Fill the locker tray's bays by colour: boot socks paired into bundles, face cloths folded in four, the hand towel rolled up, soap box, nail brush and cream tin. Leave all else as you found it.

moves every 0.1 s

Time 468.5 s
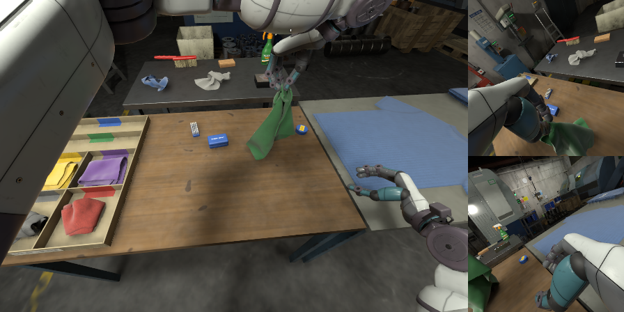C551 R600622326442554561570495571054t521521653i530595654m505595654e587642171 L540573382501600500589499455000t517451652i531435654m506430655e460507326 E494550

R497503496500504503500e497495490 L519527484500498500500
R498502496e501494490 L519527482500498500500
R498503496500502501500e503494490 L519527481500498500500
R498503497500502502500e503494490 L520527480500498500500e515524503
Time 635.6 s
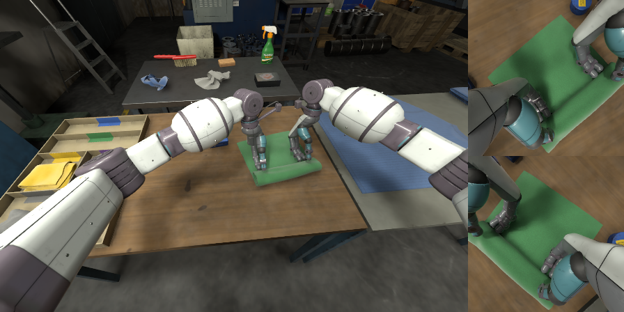C550 R571641366520560423468579553024t521536653i530580655m506580654e631582300 L528641355521560423498421438024t521465653i530420655m506421654e422596313 E494550

hold
L500500500
hold
R500500501m500502500 L500500501m499497501
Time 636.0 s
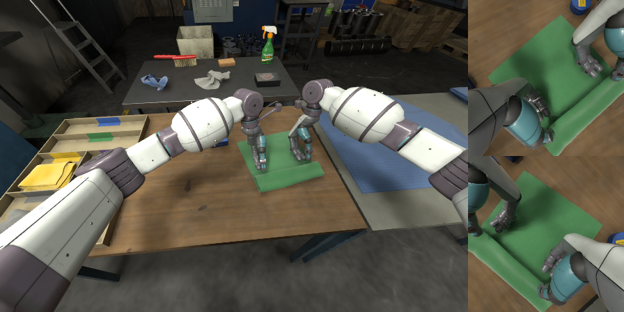C550 R571641366520560423468579553024t521536653i530580655m506580655e631582300 L528641355520560423498421438024t521465653i530420655m506420654e422595313 E494550

R499499503 L499499504
R497497506t500499500i500501500m500503500 L499497507t500501500i500499500m499496501
R496495509 L498495509
R496493510501500500500t500498500i500502500m500503500 L498494509t500502500i500498500m500496501
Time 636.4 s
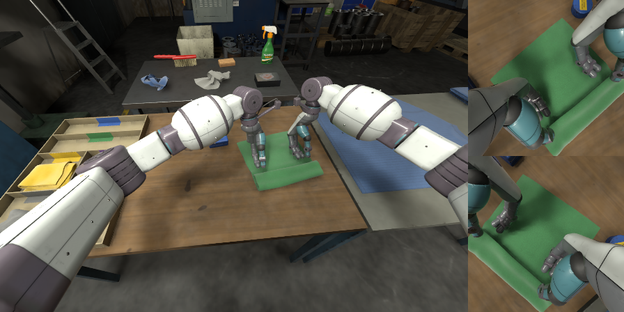C551 R570639368520560423468579553027t521535653i530581655m506583655e630582302 L527640357520560423498421438027t521465653i530419655m505417655e422594314 E494550

R498492507502500500500m500501500 L498492507501500500500m501499500
R499491503505500501500t500498500i500503500m500501500 L499491502505500501500t500502500i500498500m501500499
R501490499511500503500t500498500m500501500 L500489498511500503500t500502500i500498500m500500499
R502488496516500504500t500498500i500502500 L501488495516499505500
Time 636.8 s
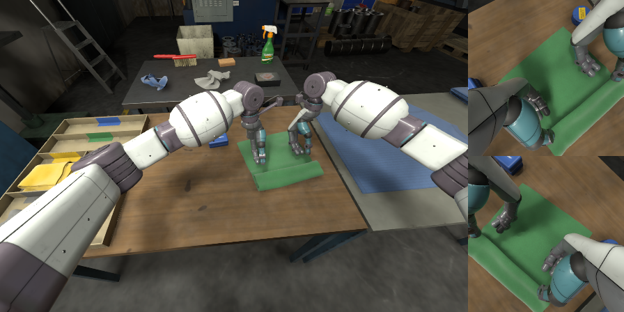C551 R570636370518568429466572561031t521533653i530584655m506584655e632581300 L527636358519568429500428431031t521468653i530416655m506416655e421592314 E494550

R502487494518500505500t500497500i500503500m500502500 L502486494518499505500t501503500i500497500m500497500
R502488494519500505500i500502500 L503487493518500505500i500498500m500498500e488488503
R502490494519500505500t500496500i500504500m500504500e530489469 L503490493518500505500t500504500i500496500m500496500e490488503
R502493493518500505500t500498500i500501500m500502500e529488468 L502493492518500505500t500502500i500499500m500499500
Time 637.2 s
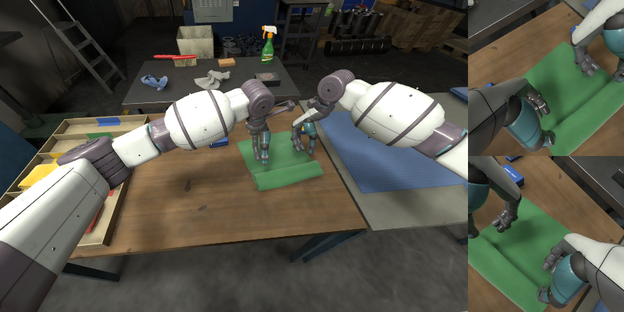C551 R570632369514585450462551577038t521529653i530587655m506587655e643577289 L527632357514585449505448415038t521471653i530413655m506412655e416588315 E494550

R502495491518500506500t500496500i500503500m500503500 L502496491518500505500t500503500i500497500m500497500
R502498489518500506500t500498500i500501500m500501500 L502499490518500505500m500499500
R504501488518500506500t500497500i500503500m500503500 L504501489518500506500t500503500i500497500m500497500
R504503487518500506500m500502500 L505502487518500506500i500499500m500499500
